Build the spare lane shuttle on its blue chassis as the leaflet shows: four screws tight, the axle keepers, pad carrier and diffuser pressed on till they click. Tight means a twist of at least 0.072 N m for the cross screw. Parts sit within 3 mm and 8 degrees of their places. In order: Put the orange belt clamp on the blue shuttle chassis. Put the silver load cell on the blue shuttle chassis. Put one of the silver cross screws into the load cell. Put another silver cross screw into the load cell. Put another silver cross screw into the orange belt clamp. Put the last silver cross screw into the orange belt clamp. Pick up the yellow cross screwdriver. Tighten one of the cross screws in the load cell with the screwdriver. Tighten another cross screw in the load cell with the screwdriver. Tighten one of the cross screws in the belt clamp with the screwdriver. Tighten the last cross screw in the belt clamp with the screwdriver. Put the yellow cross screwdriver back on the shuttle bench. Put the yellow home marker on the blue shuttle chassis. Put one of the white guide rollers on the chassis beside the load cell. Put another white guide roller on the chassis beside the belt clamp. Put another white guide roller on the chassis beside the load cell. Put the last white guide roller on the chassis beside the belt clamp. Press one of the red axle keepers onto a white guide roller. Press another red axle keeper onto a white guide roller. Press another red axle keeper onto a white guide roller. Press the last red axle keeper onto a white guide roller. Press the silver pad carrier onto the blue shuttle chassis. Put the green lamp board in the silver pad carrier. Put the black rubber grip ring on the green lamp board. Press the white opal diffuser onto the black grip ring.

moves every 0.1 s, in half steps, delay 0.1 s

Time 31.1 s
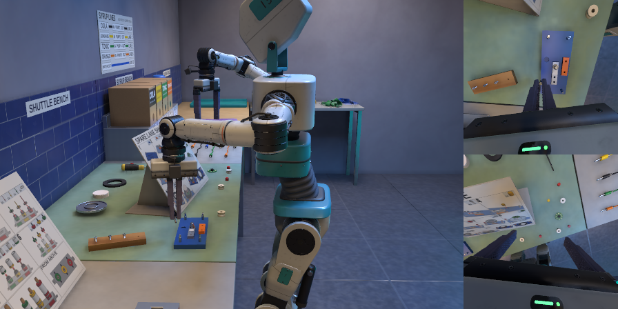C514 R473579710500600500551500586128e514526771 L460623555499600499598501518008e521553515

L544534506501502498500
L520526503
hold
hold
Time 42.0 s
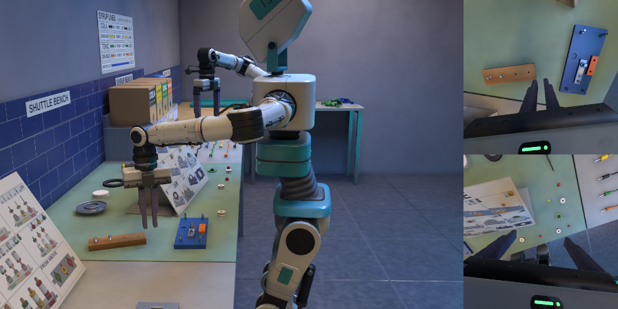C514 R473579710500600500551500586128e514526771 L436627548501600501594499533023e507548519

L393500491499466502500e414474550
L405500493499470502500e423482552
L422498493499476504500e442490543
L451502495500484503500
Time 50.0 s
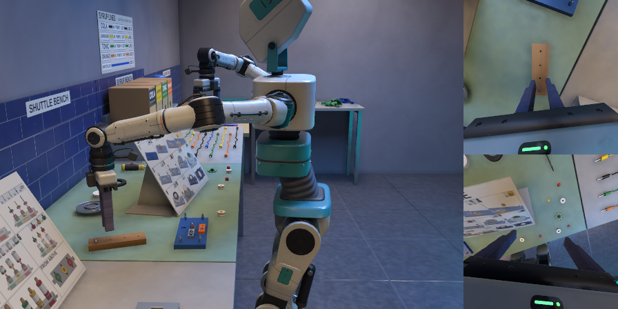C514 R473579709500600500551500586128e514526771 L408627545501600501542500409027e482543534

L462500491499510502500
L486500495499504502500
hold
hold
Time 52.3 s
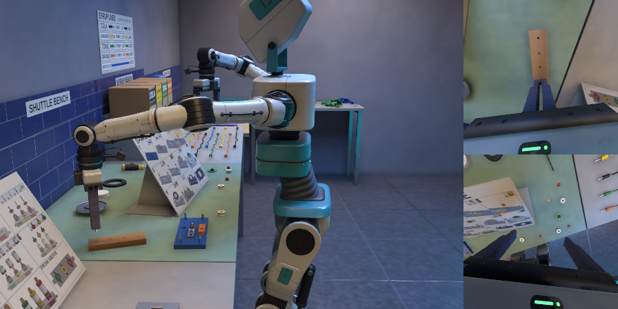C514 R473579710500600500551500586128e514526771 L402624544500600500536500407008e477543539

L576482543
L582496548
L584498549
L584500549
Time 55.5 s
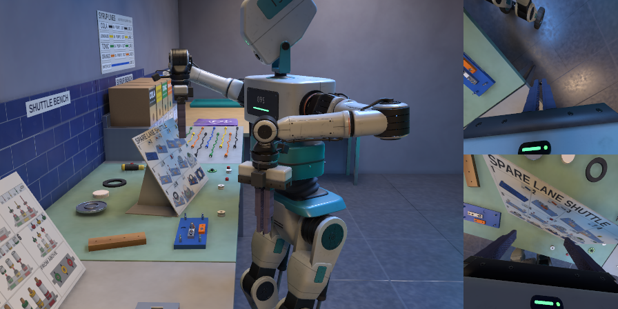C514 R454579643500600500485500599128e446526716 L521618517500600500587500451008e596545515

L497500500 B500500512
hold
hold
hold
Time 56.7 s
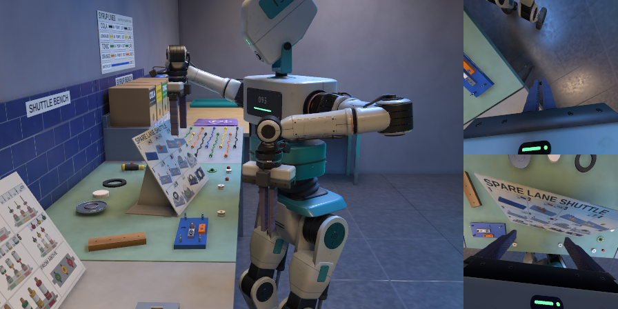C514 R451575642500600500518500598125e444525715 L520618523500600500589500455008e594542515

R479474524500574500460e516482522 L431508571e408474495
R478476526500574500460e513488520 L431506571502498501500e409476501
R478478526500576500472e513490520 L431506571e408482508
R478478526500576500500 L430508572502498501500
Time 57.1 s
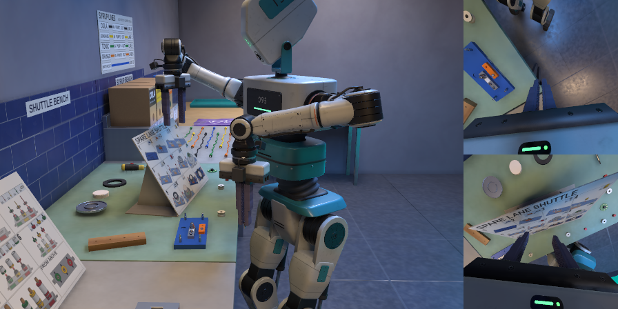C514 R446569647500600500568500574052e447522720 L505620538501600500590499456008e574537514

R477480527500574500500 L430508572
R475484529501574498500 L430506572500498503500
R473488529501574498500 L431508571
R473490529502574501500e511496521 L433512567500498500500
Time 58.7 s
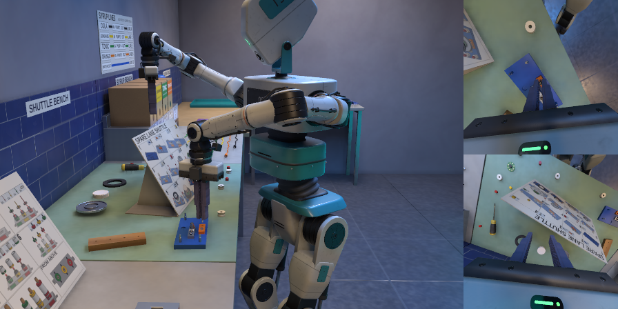C514 R422564675500600500518500402045e455524736 L476629568500600500591500459008e534538527

R462558576
R467568576502500501500 L500502500
R472572577
R473574575
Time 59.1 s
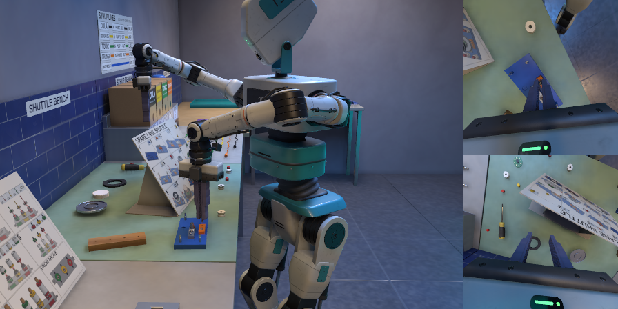C514 R413576691501600500514500401045e459534745 L476629568500600500591500459008e534538527

R474572573
R473572575
R473574575
R471574574
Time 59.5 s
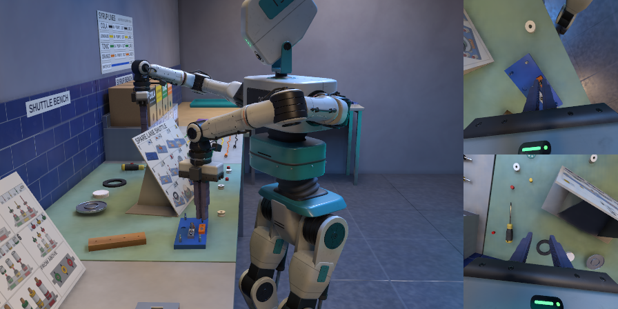C514 R407592708501600500514500401045e464544753 L476629568500600500591500459008e534538527

R471572574
R473572575
R474572573
R474570573
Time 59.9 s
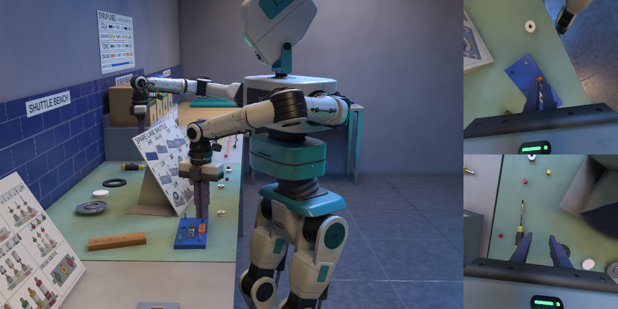C514 R401608724501600500514500401045e468549756 L476629568500600500591500459008e534538527

R474568571
R478558559
R483542542500500503500
R490522523
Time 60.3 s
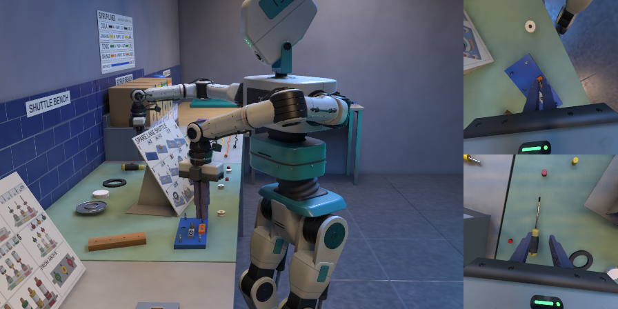C514 R396623739501600500514500401045e468550756 L476629568500600500591500459008e534538527

hold
hold
hold
hold
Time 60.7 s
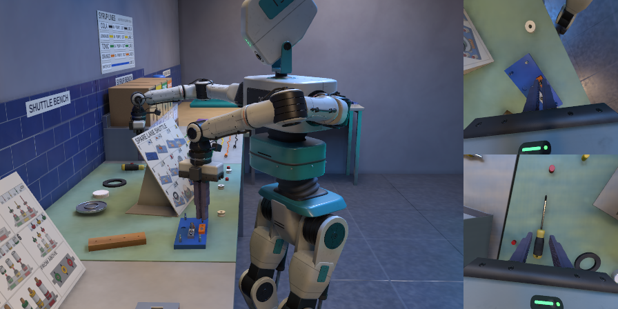C514 R395626742500600500514500401045e468550756 L476629568500600500591499459008e534538527

hold
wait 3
R498514499 L498506499
R497526500 L498512496
R497530500 L498514496
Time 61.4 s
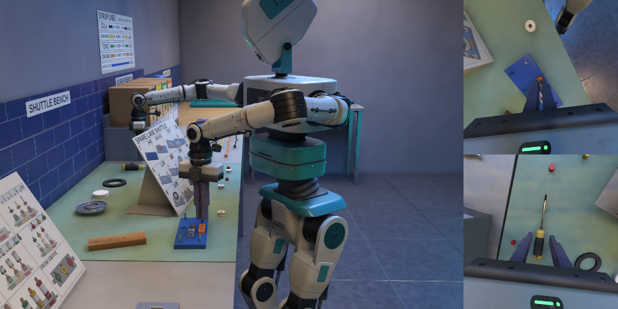C514 R395628742500600500514500401045e468550756 L476630568501600500591499459008e534539527

R498528499500498500500 L498512499
R500528500 L499512502
R500528500 L500512500
R500528500 L500512500
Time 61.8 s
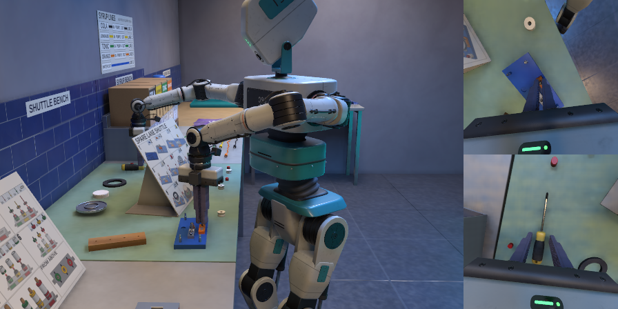C514 R395634742500600500515500401045e467550755 L475633568501600500591499459008e533540528

R500526500500500500460 L500512500
R500520500500500500460 L500508500
R500510500500500500460
R500504500500500500465
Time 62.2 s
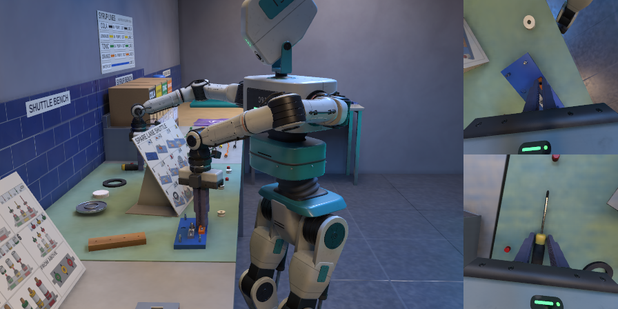C514 R395639742500600500515500401027e466551754 L475634568501600500591499459008e533541528

L500502500
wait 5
L500502500500500500510
L500502500500500500509
hold
hold
hold
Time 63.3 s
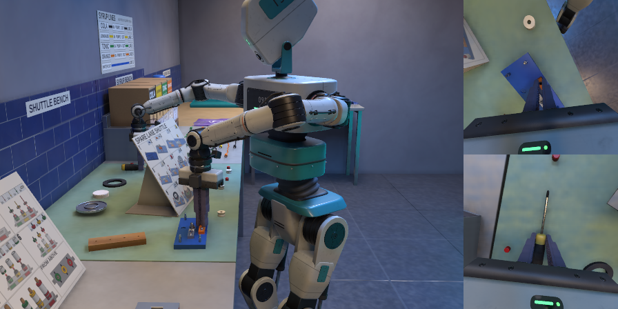C514 R395639742500600500515500401026e465551754 L475634568500600500591500459016e533541528

hold
R500494500 L500490500
R500480500 L500472500
R500462500 L500456500e508472499
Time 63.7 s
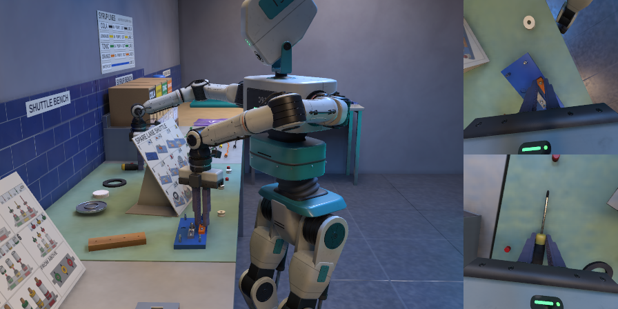C514 R395638742500600500515500401026e466551754 L475633568500600500591499459017e533541528

R500448500 L500446500e511466498
R500432500497496500500 L499442502504514501500
R500412497494488498500 L498442503508538503500
R502402484491480496500 L500448503509556504539
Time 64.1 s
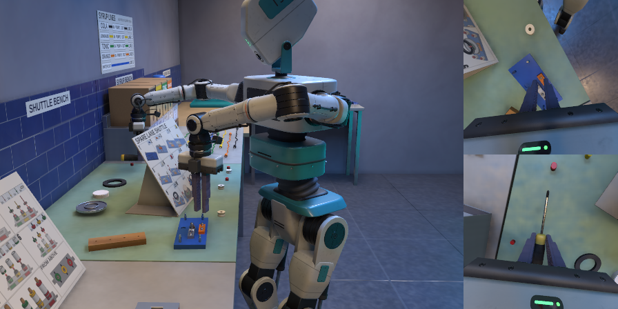C514 R395625742500600499517499401026e468550756 L475621568500600502587501451017e536535527

R501402466490474497500 L499452504511568506500
R501410446488472499500 L498456506511572508500
R501424426488472499500 L498458506512574511500
R502434411488472499500 L501458506512574514500
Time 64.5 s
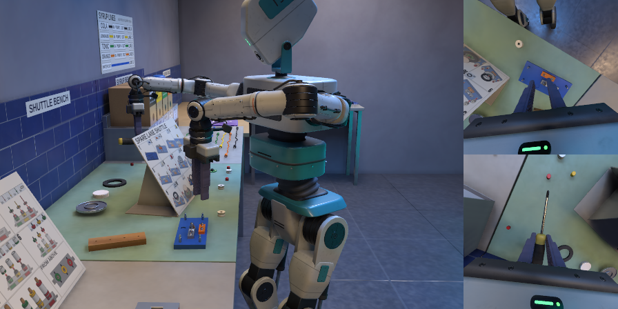C514 R395605733502600490535490407026e467548755 L475610569497599511552511415042e541534524

R503438407488472499500 L499456504511574516500
R508438408486474499500 L498456506509574517500
R514438410484474501500 L498456506508572519500e515498494
R522440411486474502500 L498456509508572519500
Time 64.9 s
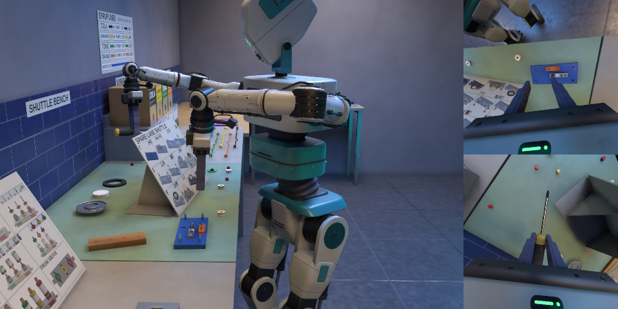C514 R396591713505598482554482418026e462544750 L475601570494598521497521402056e545536522

R533442414486474502500e493478490 L498454506509572522500
R538442414486472502500 L500456507507572523500
R543442414485472503500 L500456507507570528500
R543442417485474503500 L498456506507570528500
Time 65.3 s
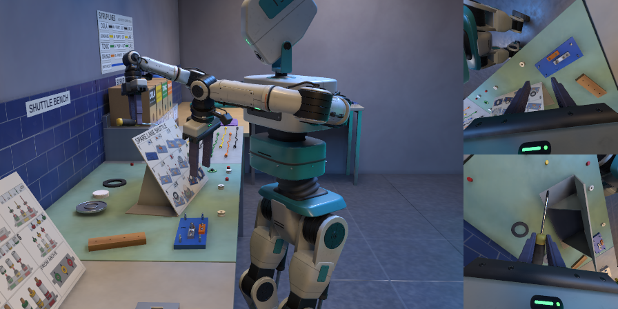C514 R403578694508596474570476433026e459539747 L474591572491595531444521420056e548536520

R542442416485474503500 L498456506505570529500
R542442416485474503500 L500456507506568532500
R543442414484476505500 L498456506505566534500
R544444416485476506500 L498454506505566534500
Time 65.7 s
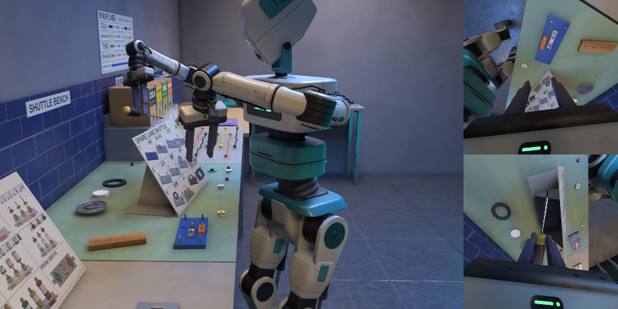C514 R413565676511593465582472451026e457536744 L474581573488591540408505460056e550539519

R546450414485474506500e490474477 L500454507503566535500
R550468412484474508500e493480482 L500456507504566538500e501500498
R557492412484476508500e494494491 L498454506504564541500e503502500
R563514415484476508500e495504496 L498452506503562542500
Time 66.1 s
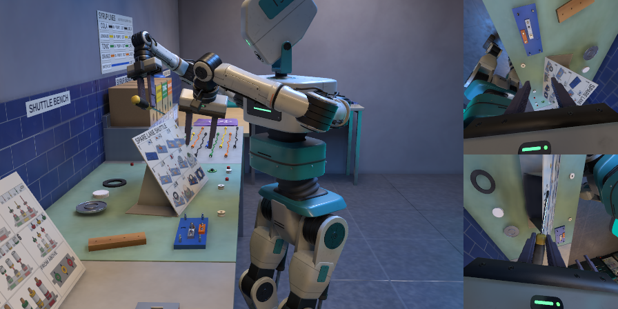C514 R423557656512590457592473471026e455531739 L474571575486586550403479509056e550540519

R563530417483476509500 L500456507500562543500
R562538419481476508500 L498456509500562546500
R562540422481476508500 L496456512500560546500
R564538420483478509500 L495464519499558547500
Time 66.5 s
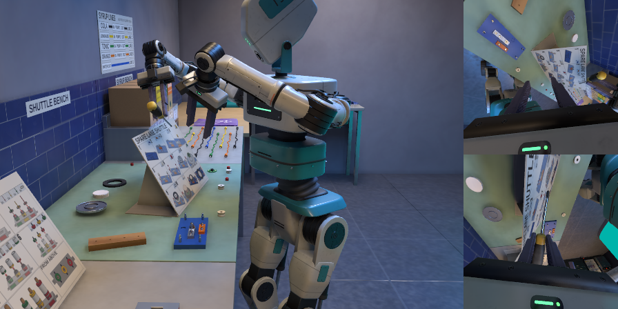C514 R437563638515585449597477491026e453533738 L473561576483580558429449549056e549542519

R564538420484478511500 L491482531500556550500
R562540419483478512500e485498476 L489502537500548543500
R562540419482478511500 L490520536501532528500
R562538422480478513500 L494522528501518516500
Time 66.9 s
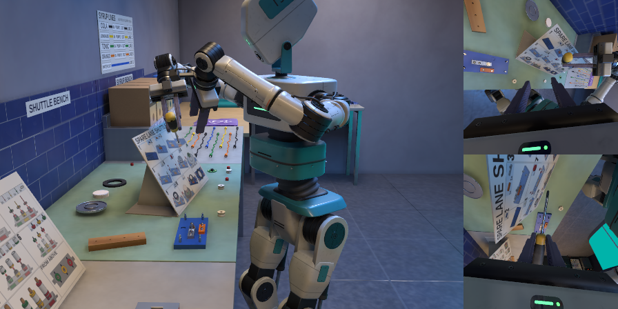C514 R451572620517580442599486510026e450533733 L472558583481574565472433569056e547546520

R561538423482480514500 L496510512500506507500
R553534430483482512500
R544528443487486510500 L500500500
R528518463491490506500
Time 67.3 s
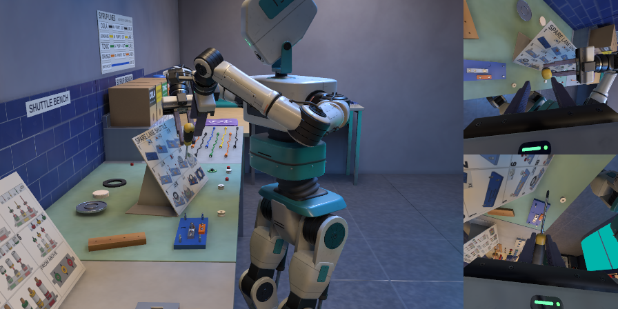C514 R464579605519574436597497526026e445534724 L471560586480573566479431570056e546549520

R511508486496496502500
R501502498
hold
hold
L496516512
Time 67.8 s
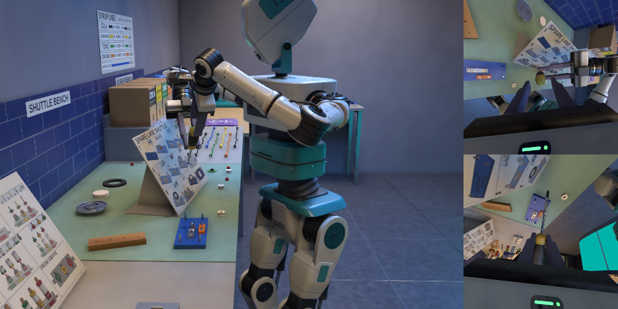C514 R466581601520573434596500528026e443534720 L471561586480573566479432570056e546549520

L492532527
L490538533
L490536533498500499500
L491536531
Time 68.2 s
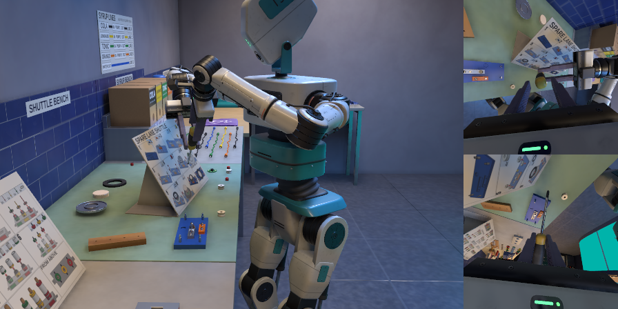C514 R466581601520573434596500528026e443534720 L469566590481573566479432570056e544551520

L493534530e492504504
Re502494501 L493522520499500502500e495502504
L497512510
L499506504
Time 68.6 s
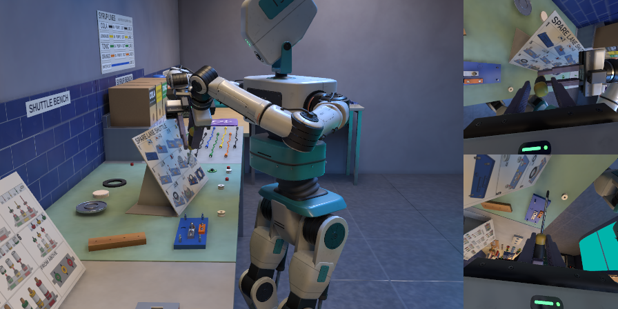C514 R466581601520573434596500528026e443534720 L468573596481574565479432571056e542553522

hold
hold
L500498500500500500460
L500498500500500500460
L500500500500500500460
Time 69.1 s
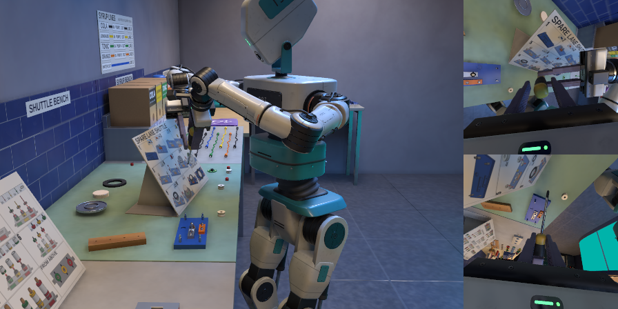C514 R466581601520573434596500528026e443534720 L468573597481574565479433571056e542553522

hold
hold
hold
hold
L500500500500500500460
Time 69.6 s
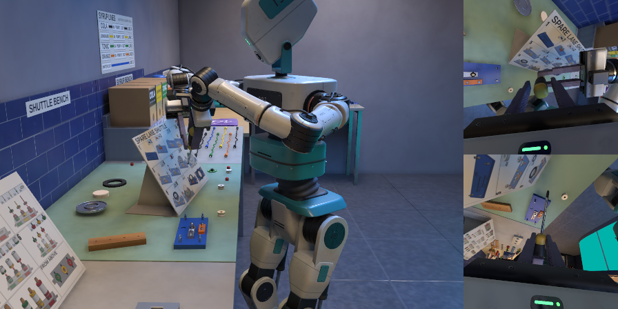C514 R466581601520573434596500528026e443534720 L467573597481574565479433571044e542553522

L500500500500500500467
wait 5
R500500500500500500528
hold
hold
hold
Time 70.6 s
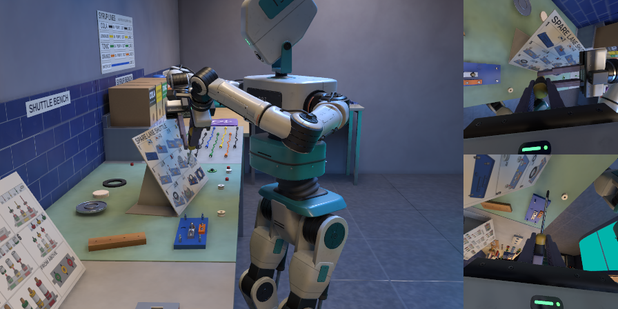C514 R466581601520573434596500528030e443534720 L467574597481574565479432571029e542554522

hold
hold
R497488510
R492470527
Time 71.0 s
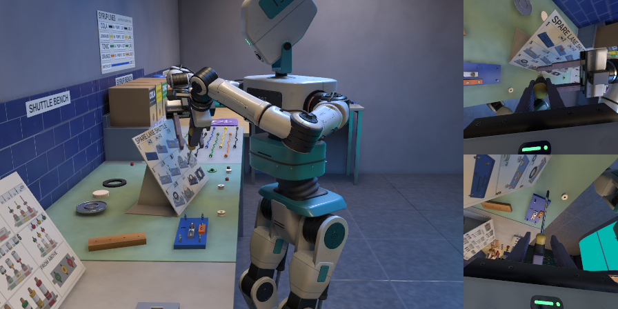C514 R466581601520573434596500528054e443534720 L468574597481574565479433571029e542553522

R487452543
R485438556
R482456557508500503500 L501502496501488488500
R481494548525500507500 L500506487501466468500
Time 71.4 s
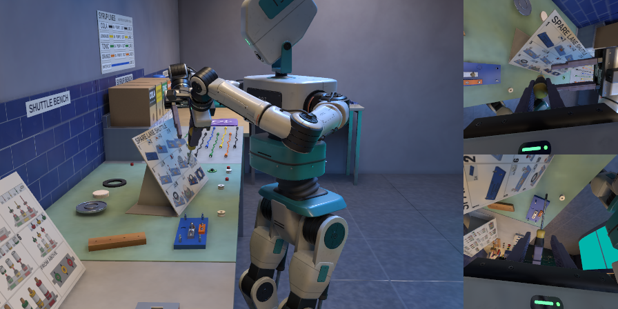C514 R464571610520573434596500528054e447534729 L467574597481574565479433571029e542553522

R480522545542500512500 L500508480501450456500
R477534550552500514500e492450451 L500508477502446454500
R475536556555500517500 L500508477501444456500
R474534561557500518500 L501508478501442456500
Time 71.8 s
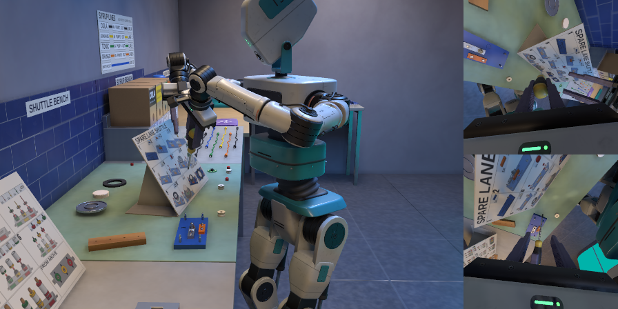C514 R459574621513589456596500528054e447527725 L467575593483578560440444556029e542549522

R475530556553500516500 L501508478500442457500
R478524549547500514500 L500510477502442458500
R485516536534500511500 L499510479500440460500e504470501
R492508517 L500508480499438462500
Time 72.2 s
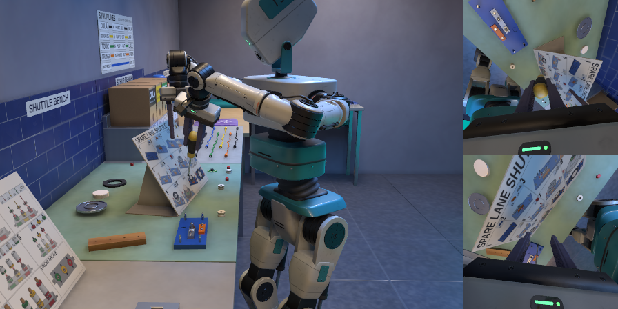C514 R454580633503600493596499528054e446519712 L468577588485584553407470522029e542545522

L501506478499438462500
L501508478500438464500
L499508479498438466500
L499508479498436466500
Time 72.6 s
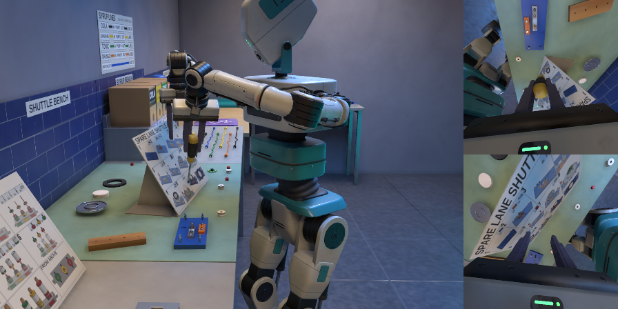C514 R453581635500600500596500528054e446518710 L468579584487588545403498476029e543539522

L501508478498434466500
L501508478497434468500
L500508477496436472500
L499508479496434472500
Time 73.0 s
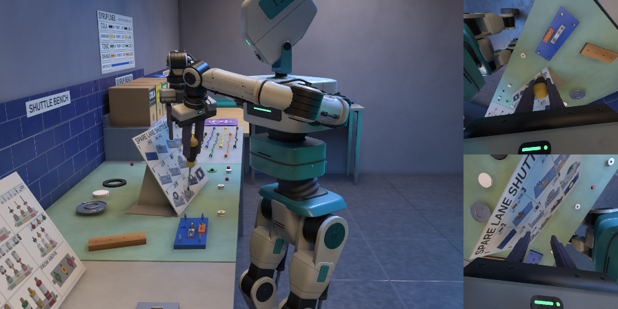C514 R453581635500600499596500528054e446518710 L468581579489592538429519433029e542534523

L500508477496432472500e500472507
L501508478495432474500
L501506478495432476500
L501508478494432478500
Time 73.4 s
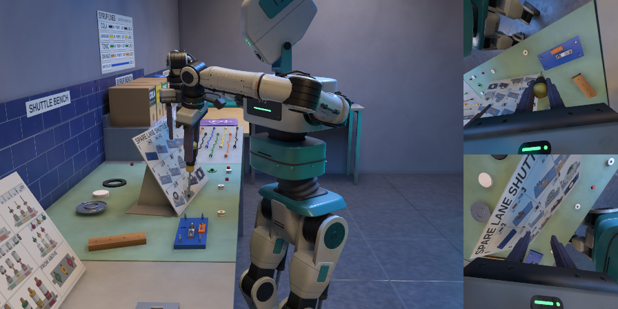C514 R453581635500600499596500528054e445518710 L468583574492595530475527407029e542529525

L500508477493432480500
L499506479493432480500
L499506479493430482500
L501508478492430484500
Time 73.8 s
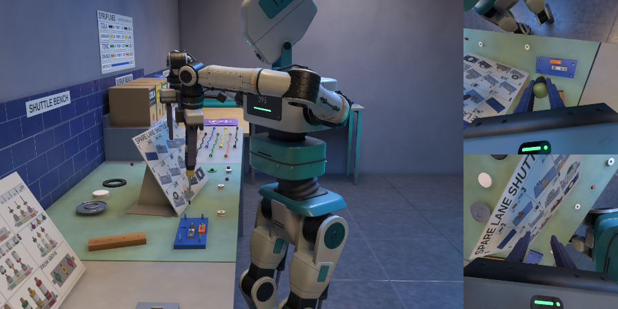C514 R453581635500600499596500528054e445518710 L468585569494598521529522407029e541526527

L501508478492430484500e499476512
L501506478493428487500
L499506479491428488500
L500508477491430488500
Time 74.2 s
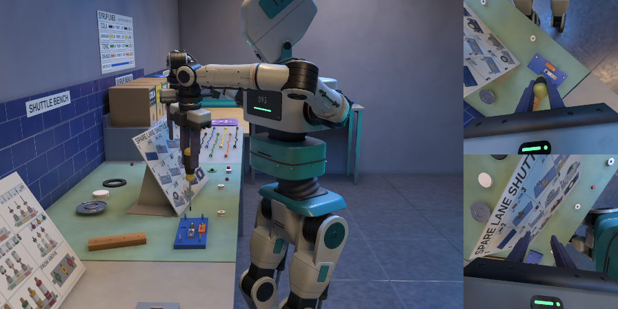C514 R453581635500600499596500528054e445518710 L468586564496599513575512435029e541521529

L500508477490430490500
L501510478489428492500
L502512481489436494500
L500516480492448497500
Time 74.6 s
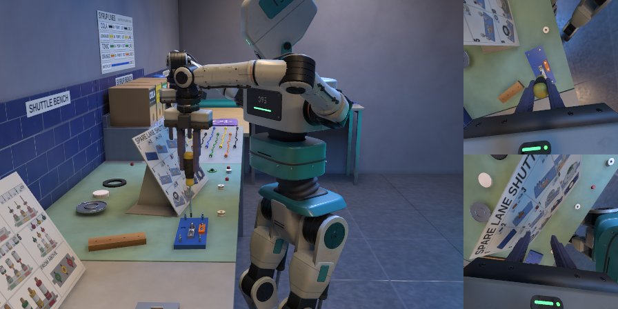C514 R453581635500600499596500528054e445518710 L468588560499600504599502483029e539518531

L499514484496466499500
L500508493498484499500
hold
hold
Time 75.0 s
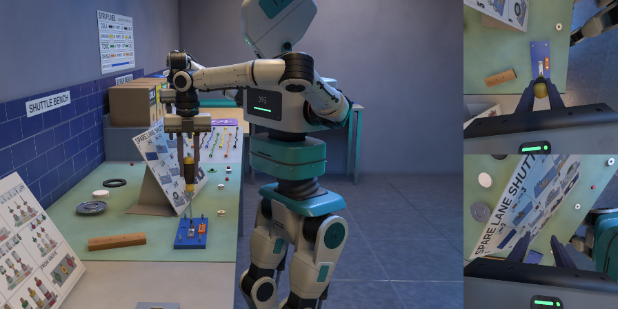C514 R453581635500600499596500528054e445518710 L468591556500600500599500510029e539517532

L498512496500502500500
L496524492
L498528493
L500522497
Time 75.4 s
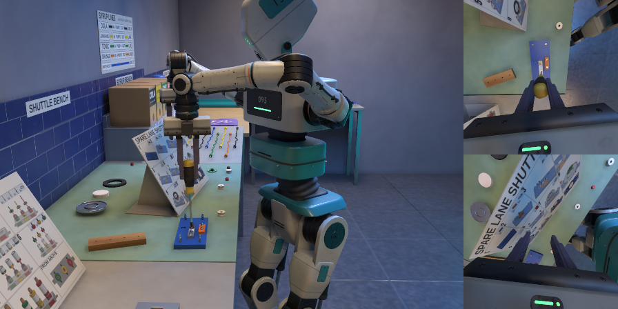C514 R453581635500600499596500528054e445518710 L468594556500600500600500510029e538518532

L500512500
hold
R500500500
hold
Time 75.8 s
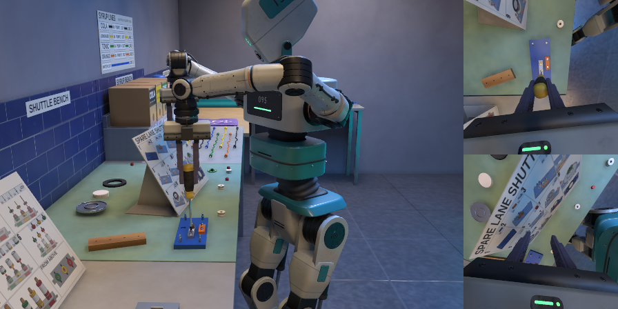C514 R453581635500600499596500528054e445518710 L467596555500600500600500510029e538519531

L500506500500508500500e500496503
L502506501500544500500
L502506501500584500500
L502506501500604500500
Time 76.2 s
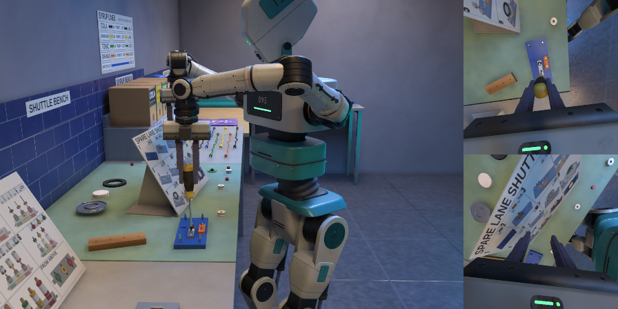C514 R453581635500600499596500528054e446518710 L467596556500600500599500487029e538519532

L502506501500608500500
L502506501502608501500
L502506501502608501500
L502506501502608501500e502512494
